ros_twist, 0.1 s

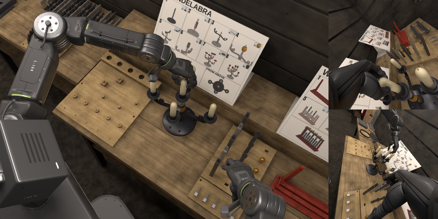R 471 -226 324, 0 0 -100, 44 90 0, 81, tips 13 -10 103, 18 89 104, 3 89 105, -11 90 102, -24 88 86. L 586 128 286, 7 0 -100, -75 66 -5, 14, tips 13 -27 104, 20 -55 105, 4 -52 104, -8 -36 47, -18 -35 43. Base. Camera 188 -290 1190, 28 37 -89, 80 -59 1

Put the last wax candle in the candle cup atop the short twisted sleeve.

right_twist: {linear: {x: 0.000, y: 0.000, z: 0.000}, angular: {x: 0.00, y: 0.00, z: 0.00}}
right_gripper: {position: 0.081}
right_thumb: {thumb_x: 0.000, thumb_y: 0.000, thumb_z: 0.000}
right_index: {index_x: 0.000, index_y: 0.000, index_z: 0.000}
right_middle: {middle_x: 0.000, middle_y: 0.000, middle_z: 0.000}
right_ring: {ring_x: 0.000, ring_y: 0.000, ring_z: 0.000}
right_little: {little_x: 0.000, little_y: 0.000, little_z: 0.000}
left_twist: {linear: {x: 0.011, y: -0.006, z: 0.000}, angular: {x: 0.00, y: 0.00, z: 0.00}}
left_gripper: {position: 0.000}
left_thumb: {thumb_x: -0.019, thumb_y: 0.086, thumb_z: 0.035}
left_index: {index_x: 0.004, index_y: -0.049, index_z: 0.020}
left_middle: {middle_x: -0.001, middle_y: -0.031, middle_z: 0.018}
left_ring: {ring_x: 0.000, ring_y: 0.000, ring_z: 0.000}
left_little: {little_x: 0.000, little_y: 0.000, little_z: 0.000}
cmd_vel: {linear: {x: 0.000, y: 0.000}, angular: {z: 0.00}}
